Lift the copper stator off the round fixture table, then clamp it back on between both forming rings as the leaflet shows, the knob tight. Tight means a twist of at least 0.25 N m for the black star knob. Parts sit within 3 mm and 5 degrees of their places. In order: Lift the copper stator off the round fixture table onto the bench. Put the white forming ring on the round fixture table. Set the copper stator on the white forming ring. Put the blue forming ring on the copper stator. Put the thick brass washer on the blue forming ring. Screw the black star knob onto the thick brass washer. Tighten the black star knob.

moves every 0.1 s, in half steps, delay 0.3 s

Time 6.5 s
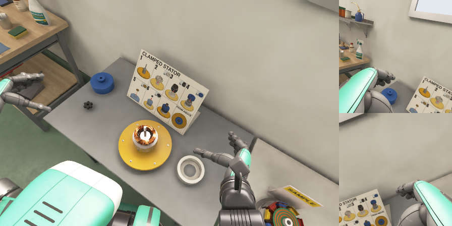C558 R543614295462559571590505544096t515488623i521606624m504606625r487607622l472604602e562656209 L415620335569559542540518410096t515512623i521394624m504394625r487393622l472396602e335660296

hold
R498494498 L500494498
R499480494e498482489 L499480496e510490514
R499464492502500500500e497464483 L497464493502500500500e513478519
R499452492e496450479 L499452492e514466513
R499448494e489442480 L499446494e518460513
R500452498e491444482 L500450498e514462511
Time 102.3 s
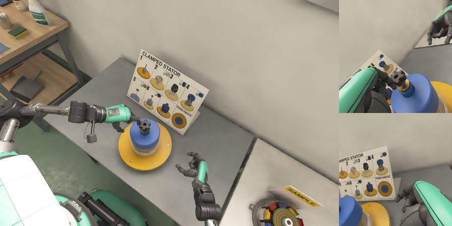C558 R533681304441558556569500573035t515512624i515581625m506544574r490541566l479539559e539638177 L478674336530595504411530464040t515493624i515420625m506457574r490460566l479461560e365669343

L536500458502492500500i502493500
L517498450502492500500i503496500
L499498449500492500500i503499501
L479500458500492500500i502502501
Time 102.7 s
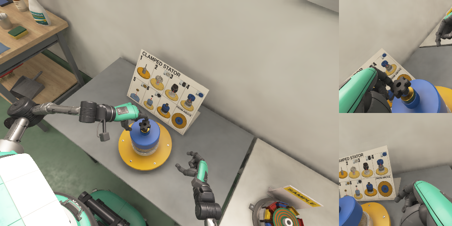C558 R533681305441558556569500573035t515512624i515581625m506544574r490541566l479539559e539638177 L486674337529595506414529457043t515493624i512414625m506457574r490460566l479461560e375669345

L467500470500492500500i502504501
L462500487500492500500i501507501
L460500505500492500500i499509501
L465500524500490500500i498509500
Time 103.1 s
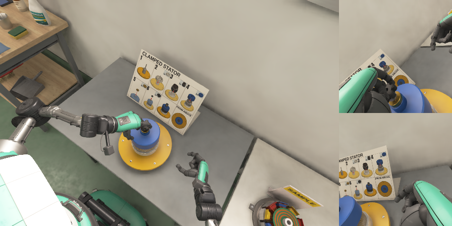C558 R533681304441558556569500573035t515512624i515581625m506544574r490541566l479539559e539638176 L486674328529595508417529452047t515493624i515406625m506457574r490460566l479461560e380669346

L475502538500490502500i498507500
L494502544500488502500
L515502543500488502500i497498500
L531502530500490500500i496496499
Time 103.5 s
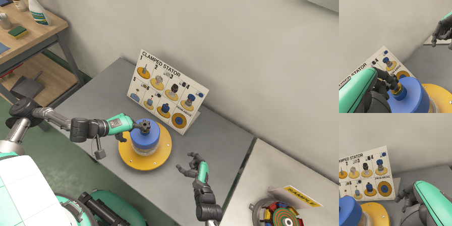C558 R533681304440558556569500573035t515512624i515581625m506544574r490541566l479539559e539639176 L479674327529595510420530448043t515493624i519415626m506457574r490460566l479461560e374669345

L542502516500492500500i496493499
L548502494500492500500i498489500
L549500476500492500500i500489500
L536498460500492500500i501494500
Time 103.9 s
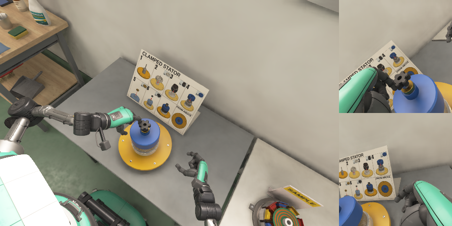C558 R533681305441558556569500573035t515512624i515581625m506544574r490541566l479539559e539639177 L480674336527595512424529442038t515493624i515423625m506457574r490460566l479461560e375669345

L519498453500492500500i502498500e547492500
L496498453502492500500i503501500
L479500458502492500500i503503500
L468500472500492500500i502506501
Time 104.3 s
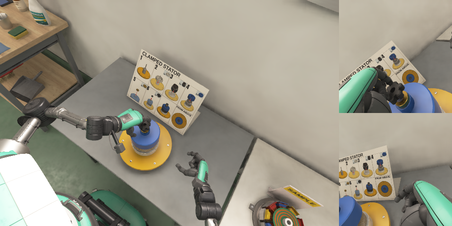C558 R533681305441558556569500573035t515512624i515581625m506544574r490541566l479539559e539638177 L489675333526596514429529436045t515493624i512410625m506457574r490460566l479461560e388670346

L459500489500492500500i500509501
L458500509500490500500i499510501
L463500526500488500500i498509500
L479502539500488502500i497504500
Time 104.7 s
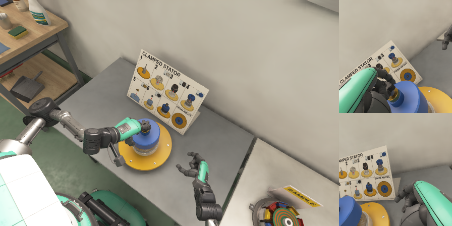C558 R533681304440558556569500573035t515512624i515581625m506544574r490541566l479539559e539638176 L486675324526595516432529432047t515493624i518405625m506457574r490460566l479461560e392669346

L496502544500490502500
L515502539498490500500i496496500
L531502530498490500500i497494500
L544502514500490500500i498491500
